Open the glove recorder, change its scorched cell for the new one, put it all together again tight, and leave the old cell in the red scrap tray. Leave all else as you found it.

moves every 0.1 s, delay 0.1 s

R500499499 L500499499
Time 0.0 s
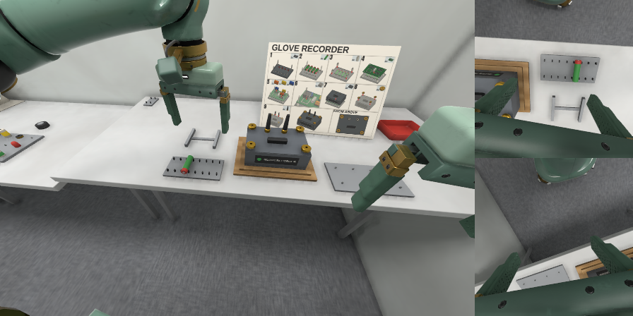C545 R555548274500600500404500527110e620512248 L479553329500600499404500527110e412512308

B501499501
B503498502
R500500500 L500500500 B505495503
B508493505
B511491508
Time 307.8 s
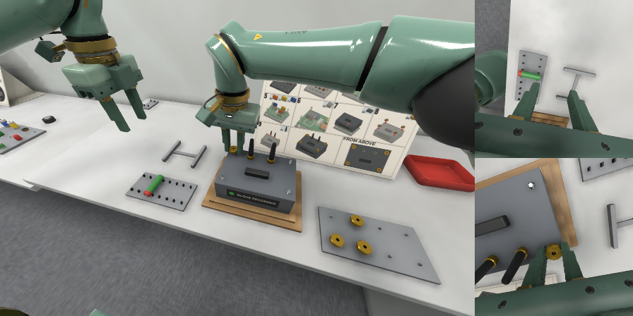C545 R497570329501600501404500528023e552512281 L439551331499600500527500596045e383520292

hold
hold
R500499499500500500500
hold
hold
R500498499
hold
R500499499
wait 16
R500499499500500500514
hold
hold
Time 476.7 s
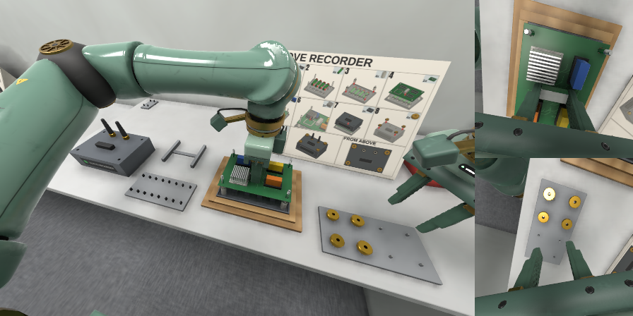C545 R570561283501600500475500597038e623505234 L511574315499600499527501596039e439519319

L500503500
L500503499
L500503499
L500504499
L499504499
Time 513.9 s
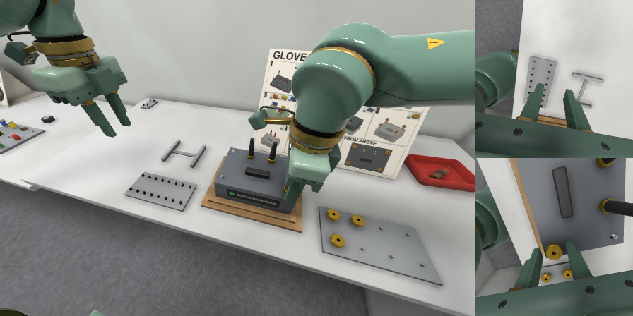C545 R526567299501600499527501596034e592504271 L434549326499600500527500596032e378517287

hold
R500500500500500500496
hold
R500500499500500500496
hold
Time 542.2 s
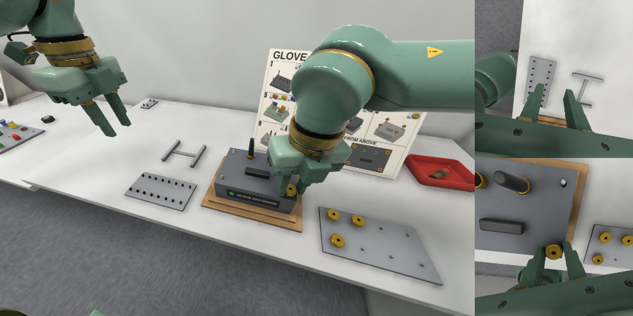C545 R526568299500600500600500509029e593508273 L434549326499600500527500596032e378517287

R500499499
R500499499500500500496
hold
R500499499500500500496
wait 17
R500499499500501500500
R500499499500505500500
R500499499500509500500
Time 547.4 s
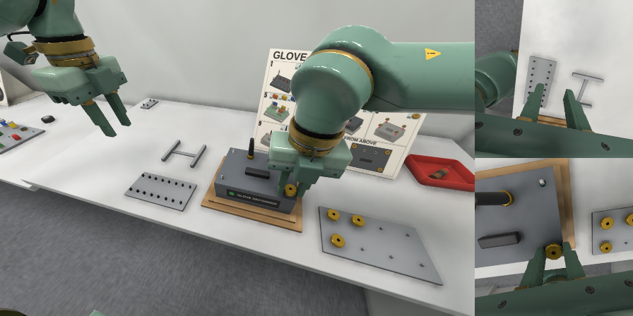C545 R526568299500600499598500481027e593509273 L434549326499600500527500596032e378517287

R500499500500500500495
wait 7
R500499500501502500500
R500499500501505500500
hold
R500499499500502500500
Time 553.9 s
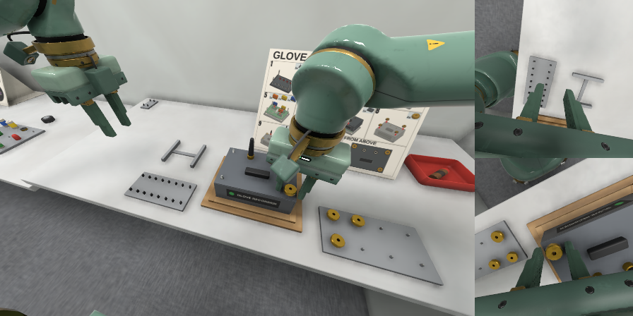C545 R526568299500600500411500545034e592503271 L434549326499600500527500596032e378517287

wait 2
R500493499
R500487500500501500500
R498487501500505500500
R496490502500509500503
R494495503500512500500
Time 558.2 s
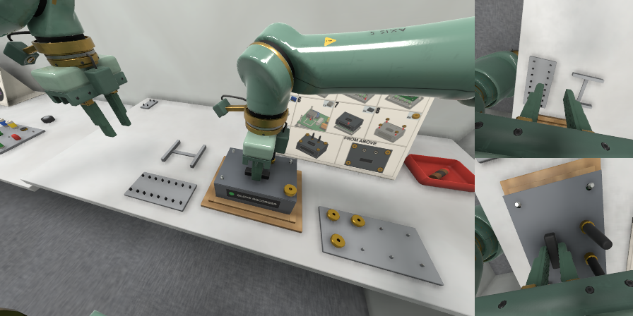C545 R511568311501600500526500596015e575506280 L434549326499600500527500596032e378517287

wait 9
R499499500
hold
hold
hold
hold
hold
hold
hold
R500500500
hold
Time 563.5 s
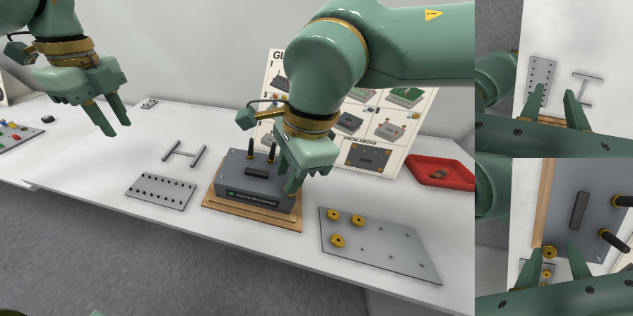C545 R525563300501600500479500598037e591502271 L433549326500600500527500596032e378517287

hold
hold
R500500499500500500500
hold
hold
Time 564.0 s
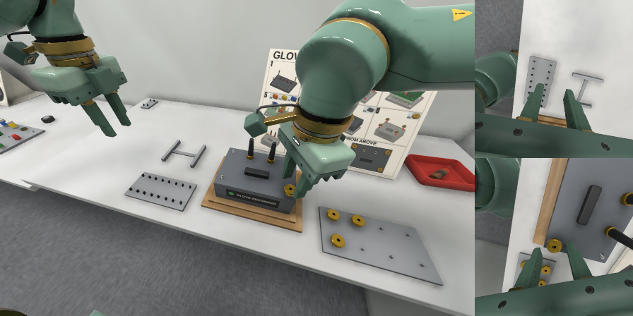C545 R526563299501600500475500597037e592502270 L434549326500600500527500596032e378517287

R499502500
R499504501500500500503
R500507500
R500510500500500500495
R499509500
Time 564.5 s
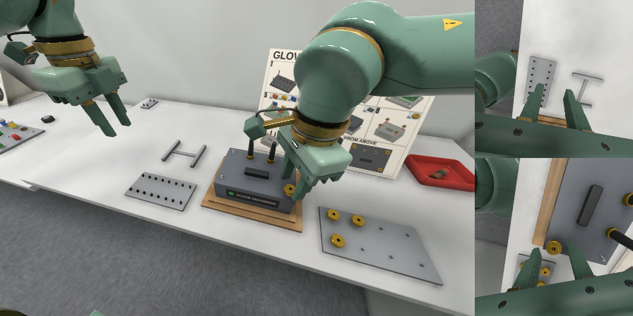C545 R526565299501600500475500597040e592503271 L434549326499600500527500596032e378517287

R499505500
R500502499
hold
hold
R500499500
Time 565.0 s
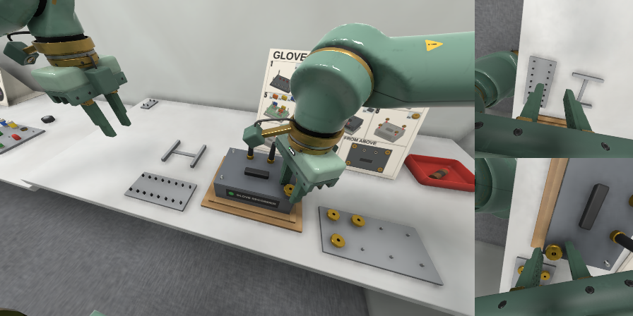C545 R526568299501600500475500597035e592504272 L434549326499600500527500596032e378517287

R500499500500500500496
hold
R500500499500500500496
hold
R500499499500500500496
hold
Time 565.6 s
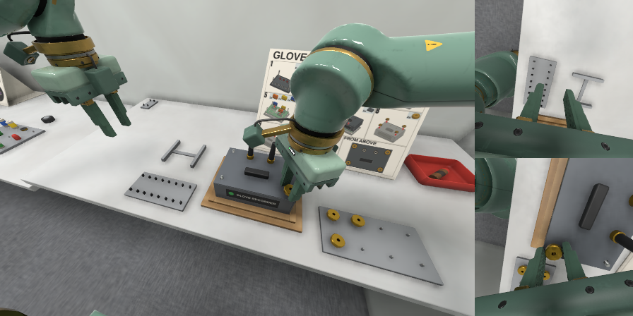C545 R526568299501600500475500597024e592504272 L434549326499600500527500596032e378517287

R500499500500500500496
hold
hold
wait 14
R500499499500503500500
R500499499500510500500
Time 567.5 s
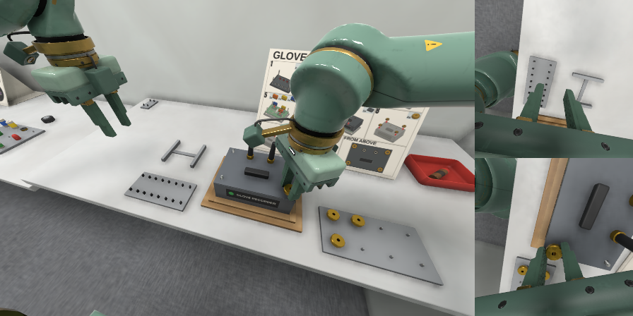C545 R526568299501600500475501597023e592505272 L434549326499600500527500596032e378517287

R500499499500514500500
R500499499500515500500
R500499499500515500500
R500499499500515500500
R500499499500515500500
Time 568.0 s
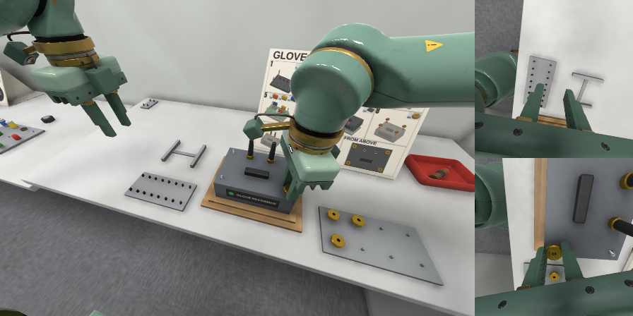C545 R526568299501600499499501600023e592505272 L434549326499600500527500596032e378517287

R500499499500515500500
R500499499500515500500
R500499499500515500500
R500499499500515500500
R500499499500515500500
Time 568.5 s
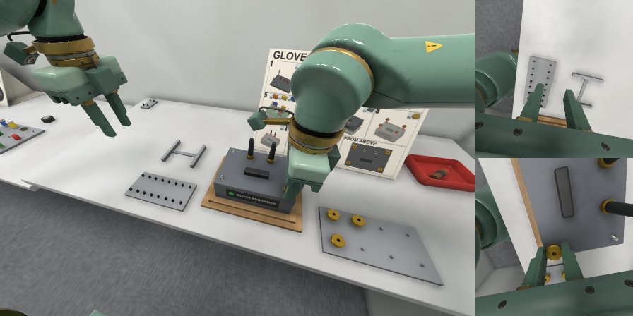C545 R526568299500600499528501596023e593506272 L434549326499600500527500596032e378517287

R500499499500515500500
R500499499500515500500
R500499499500515500500
R500499499500515500500
R500499499500514500500
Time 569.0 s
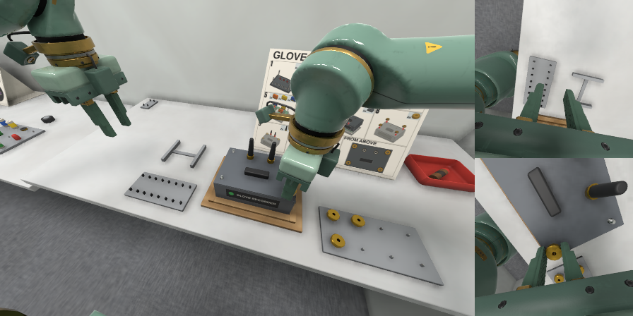C545 R526568299500600499554501584023e593506272 L434549326499600500527500596032e378517287

R500499499500514500500
R500499499500512500500
hold
hold
hold
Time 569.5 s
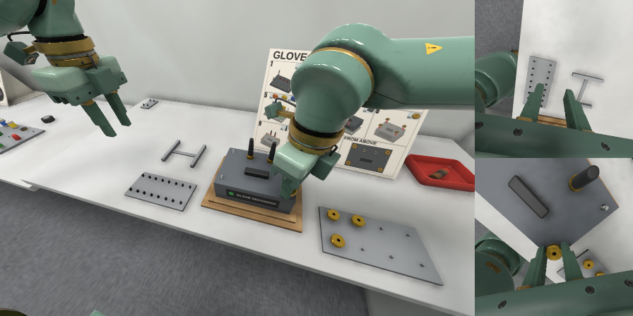C545 R526568299500600499571501570023e593507272 L434549326499600500527500596032e378517287

R500499498500508500500
R500499499500523500500
R500499499500533500500
R500499499500535500500
R500499499500535500500
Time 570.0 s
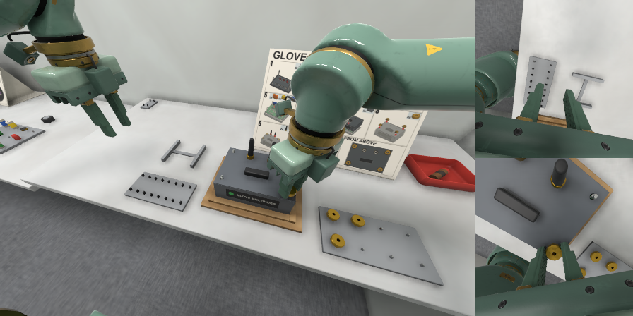C545 R526568299500600499589500546023e593508273 L434549326499600500527500596032e378517287

R500499499500536500500
R500499499500536500500
R500499499500536500500
R499499499500536500500
R499499499500536500500
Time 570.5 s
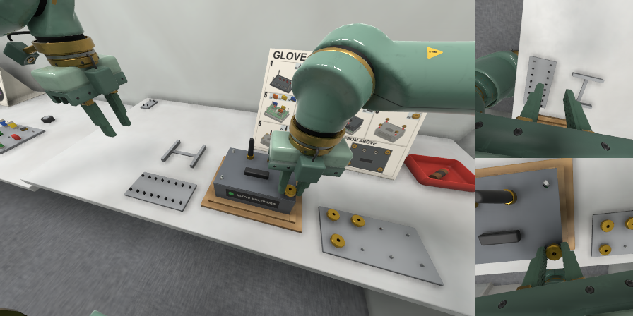C545 R526568299499600500596500472023e594510273 L434549326499600500527500596032e378517287

R500499500500535500500
R500499500500535500500
R500499499500536500500
R500499499500536500500
R500499499500536500500
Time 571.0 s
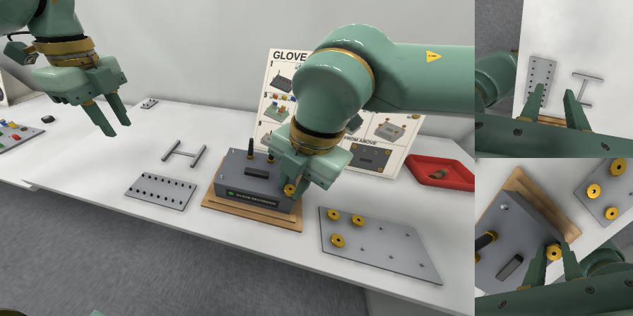C545 R526568299499600500562500421023e594512274 L434549326499600500527500596032e378517287

R500499499500536500500
R500499499500536500500
R500499499500536500500
R500499499500535500500
R499499499500535500500
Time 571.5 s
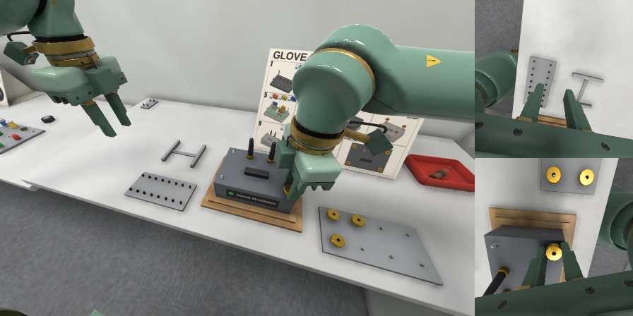C545 R526568299500600501497500400023e594515275 L434549326499600500527500596032e378517287

R499499499500536500500
R500499499500533500500
R500499499500528500500
R500499499500525500500
R500499499500524500500
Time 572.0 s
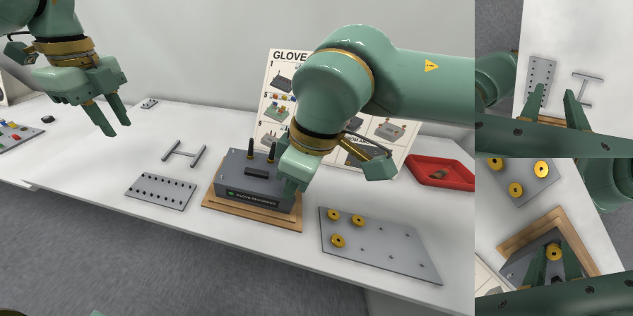C545 R526568299500600501439501421023e594518276 L434549326499600500527500596032e378517287

R499499499500522500500
R499500500500514501500
R499499499500504500500
hold
hold
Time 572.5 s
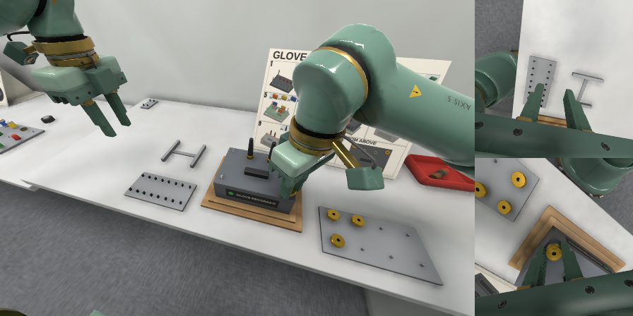C545 R526568299500600501417500444023e592535280 L433548326499600500527500596032e378517287

R500499499500500500514
hold
hold
R500500500
hold
hold
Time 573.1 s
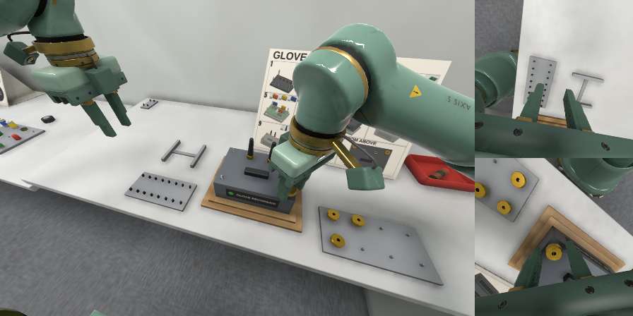C545 R526568299500600501417500444037e592535280 L434549326499600500527500596032e378517287

hold
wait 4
R500499499500497500500
R500499499500486500500
R500500500500475500500
R500500500500471500500
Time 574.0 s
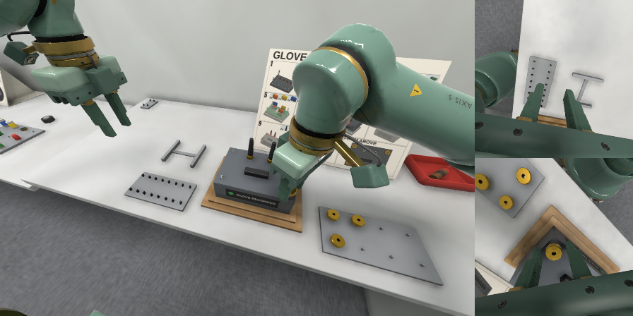C545 R526568299500600501427500432037e592534279 L434549326499600500527500596032e378517287

R500499499500470500500
R500499499500470500500
R500499500500470500500
R500499500500470500500
R500500499500470500500
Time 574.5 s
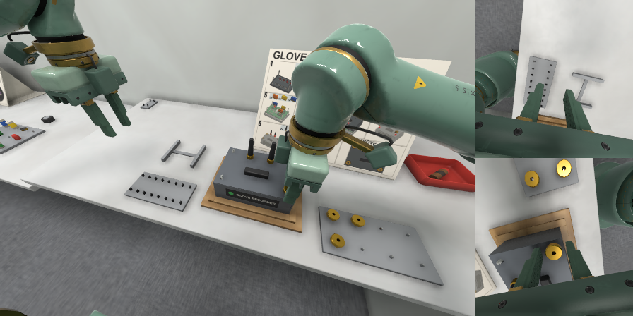C545 R526568299500600500482500402037e593529279 L434549326499600500527500596032e378517287

R500499499500470500500
R500499500500470500500
R500499500500470500500
R500500500500470500500
R500500500501471500500
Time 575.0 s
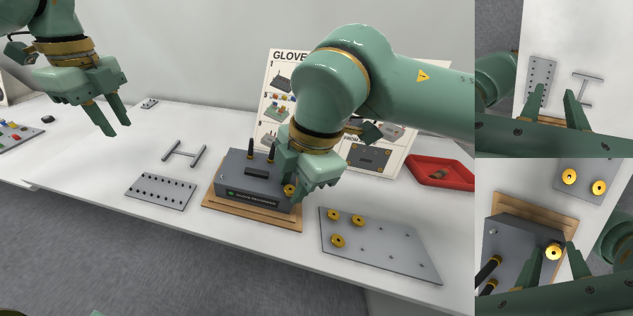C545 R526568299500600500540500408037e594524278 L434549326499600500527500596032e378517287

R500499499500471501500
R500499499500470500500
R500499499500470500500
R499499499500470500500
R500500500500470500500
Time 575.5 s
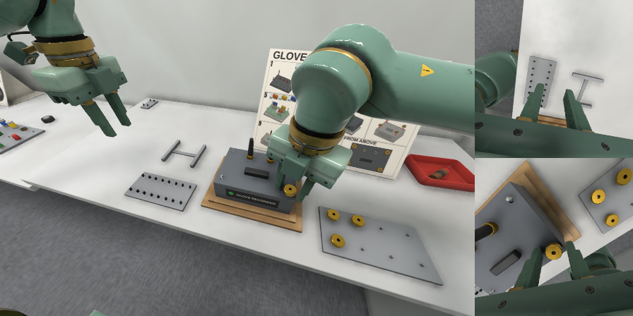C545 R526568299500600499580500440037e594521277 L434549326499600500527500596032e378517287

R500499500500470500500
R500499499500470500500
R500499499500470500500
R500499499500470500500
R500500500500470500500
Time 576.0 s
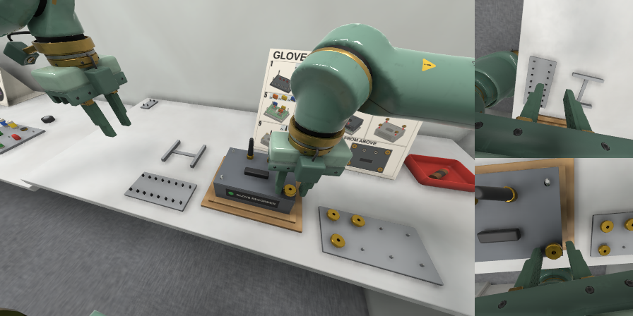C545 R526568299500600499600500494037e594518276 L434549326499600500527500596032e378517287

R500500500500470500500
R500499500500470501500
R500499499500471500500
R500499499500474500500
R500499499500484500500
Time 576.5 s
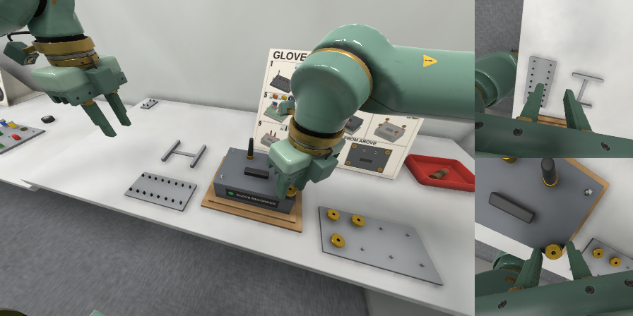C545 R526568299500600499587500549037e594515275 L434549326499600500527500596032e378517287

hold
hold
hold
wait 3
R500500500500500500496
hold
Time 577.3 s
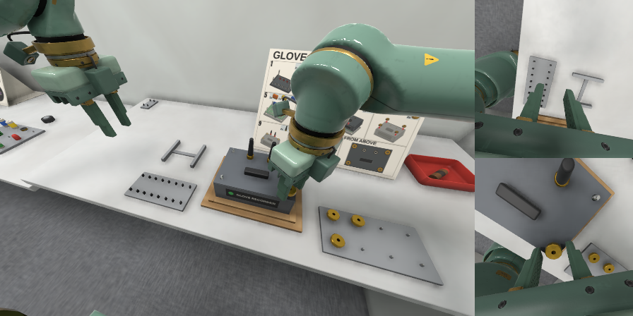C545 R526568299500600499583500556037e594514275 L434549326499600500527500596032e378517287

R500500499500500500496
R500499499
R500499499500500500496
hold
R500500500500500500496
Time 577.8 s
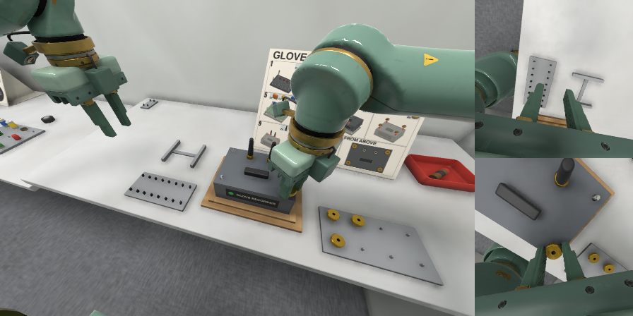C545 R526568299500600499583500556025e594514275 L434549326499600500527500596032e378517287

hold
R500500500501500500496
hold
hold
R500499500500500500500
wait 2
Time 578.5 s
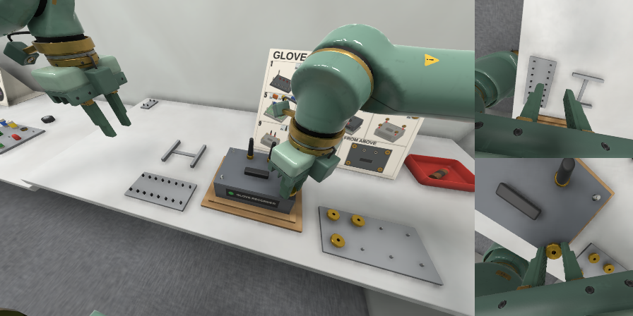C545 R526568299500600499583500556023e594514275 L434549326499600500527500596032e378517287

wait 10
R500499499
hold
hold
hold
hold
R500499499500504500500
R500499499500518500500
R500499499500532500500
R500499499500538500500
R500499499500539500500
